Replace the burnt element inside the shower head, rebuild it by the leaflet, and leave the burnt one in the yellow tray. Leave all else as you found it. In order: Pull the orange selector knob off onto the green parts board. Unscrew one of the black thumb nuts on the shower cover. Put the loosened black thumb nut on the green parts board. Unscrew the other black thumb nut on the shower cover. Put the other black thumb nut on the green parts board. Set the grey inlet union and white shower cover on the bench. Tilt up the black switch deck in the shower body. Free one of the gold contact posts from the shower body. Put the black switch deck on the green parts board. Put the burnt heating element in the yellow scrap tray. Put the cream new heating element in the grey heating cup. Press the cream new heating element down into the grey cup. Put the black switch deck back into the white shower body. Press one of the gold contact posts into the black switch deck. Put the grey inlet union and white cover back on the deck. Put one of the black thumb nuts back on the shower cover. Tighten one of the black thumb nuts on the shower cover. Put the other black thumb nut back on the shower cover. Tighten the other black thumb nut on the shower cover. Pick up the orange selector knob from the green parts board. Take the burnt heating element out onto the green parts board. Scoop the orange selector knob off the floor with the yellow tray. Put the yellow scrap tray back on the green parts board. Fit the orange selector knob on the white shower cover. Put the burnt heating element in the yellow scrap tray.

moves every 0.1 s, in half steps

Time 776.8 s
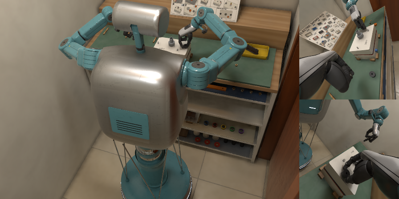C548 R526764585500600499401500516003t503534624i528560625m506544570e579725521 L450757602500600500413500451000t521456580i517452625m507457575e369733561

Rt512506498i493492496
Rt512507498i492492496
Rt513509497i493491496
Rt512510497i494490496
Rt511511497
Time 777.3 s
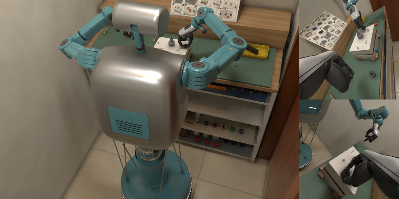C548 R526764585500600499401500516010t512529625i517564625m506544570e579725521 L451757602500600500413500451000t521456580i517452625m507457575e369733561

hold
Rt503498499i498502500
Rt502495499i499505500
Rt500495500
Rt494498500i505502500
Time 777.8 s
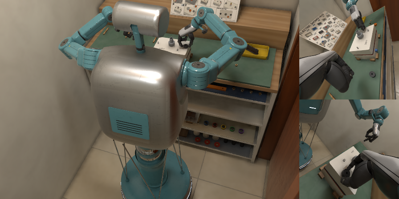C548 R526764585500600499401500516017t516524624i515569625m507544570e579725521 L451756602500600500413500451000t521456580i517452625m507457575e369733561

Rt487502500i512498500
Rt484507500i516494500
Rt487509500i512492500
Rt496510500i504491499
Rt505511499i497489498
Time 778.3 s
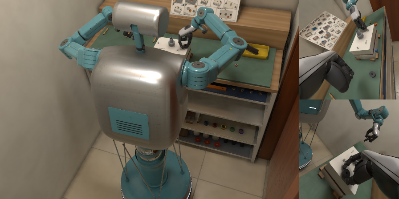C548 R526764585500600499401500516004t499533624i531560625m506544570e579725521 L451756602500600500413500451000t521456580i517452625m507457575e369733561

Rt510512499i493488497
Rt511507499i494491497
Ri494492497
Rt510506499i494492497
Rt511506498i493492496
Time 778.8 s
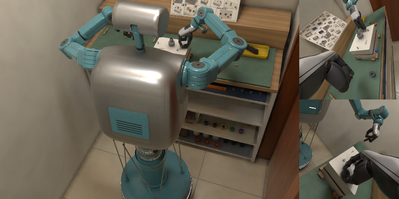C548 R526764585500600499401500516004t503533624i527561625m506544570e579725521 L450757602500600500413500451000t521456580i517452625m507457575e369733561

Rt512507498i493492496
Rt512508497i493491496
Rt512509497i494490496
Rt511511497i495489497
Rt510512497
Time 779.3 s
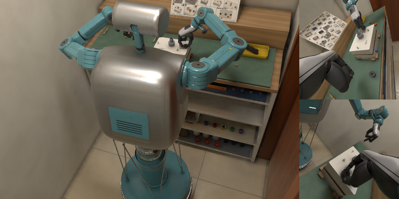C548 R526764585500600499401500516010t513529624i516564625m506544570e579725521 L451757602500600500413500451000t521456580i517452625m507457575e369733561

Rt505499500i497501500
Rt503496500i499504500
Rt501495500i499504500
Rt497497500i503503500
Rt490500500i510500500
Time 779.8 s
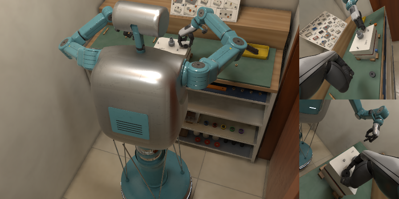C548 R526764585500600499401500516017t515524625i516569625m507544570e579725521 L451756602500600500413500451000t521456580i517452625m507457575e369733561

Rt484505499i515495499
Rt484508499i514493499
Rt492509499i507492499
Rt502510500i499490499
Rt509512500i494488498
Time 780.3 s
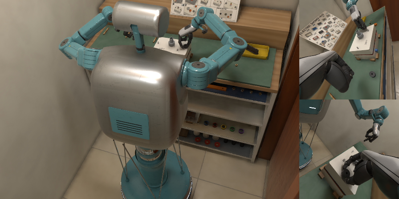C548 R526764585500600499401500516003t500534624i530559625m506544570e579725521 L451756602500600500413500451000t521456580i517452625m507457575e369733561

Rt511508500i494490498
Ri494491497
Rt510506499i494492497
Rt511506498i494492496
Rt512507498i494492496
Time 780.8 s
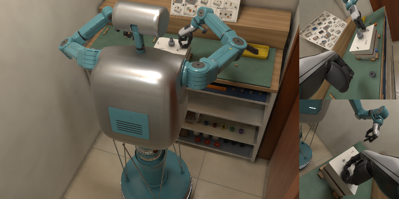C548 R526764585500600499401500515005t504532624i526561625m506544570e579725521 L450757602500600500413500451000t521456580i517452625m507457575e369733561

Rt512508497i493491496
Rt512509497i493491496
Rt512510497i494490496
Rt511511497i496489497
Rt506499500i497500500
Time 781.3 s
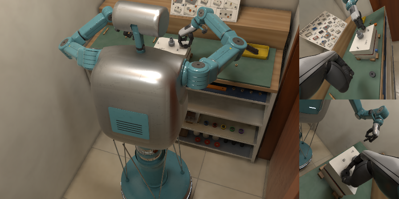C548 R526764586500600499401500516011t514528625i516565625m506544570e579725521 L451757602500600500413500451000t521456580i517452625m507457575e369733561

Rt504498500i498502500
Rt502495500i499504500
Rt500497500i501504500
Rt493499500i507502500
Rt485503500i513497500
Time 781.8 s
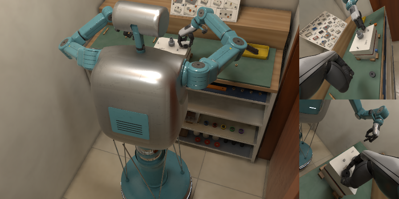C548 R526764585500600499401500516017t513524625i519569625m507544570e579725521 L451756602500600500413500451000t521456580i517452625m507457575e369733561

Rt483507500i515493500
Rt488508499i510492499
Rt498510499i502491498
Rt507512499i496489498
Rt510512499i494488497
